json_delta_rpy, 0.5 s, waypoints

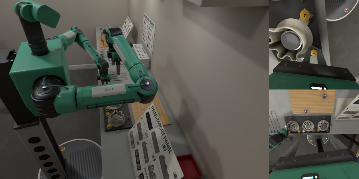R 423 31 367, 0 0 -100, 0 -100 0, 110. L 393 323 18, 0 0 -100, -86 51 0, 22. Base. Camera 215 -825 900, 29 73 -62, 94 -34 3

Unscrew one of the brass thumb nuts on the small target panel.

{"right": {"position": {"x": -0.6, "y": -0.6, "z": -0.2}, "rotation": {"roll": 0.1, "pitch": -0.1, "yaw": 0.0}}, "left": {"position": {"x": 0.0, "y": 0.0, "z": 2.0}, "rotation": {"roll": 0.0, "pitch": 0.1, "yaw": 46.0}, "grip": 0.00}, "base": {"forward": 0.3, "left": 0.2, "turn_left": 0.0}}
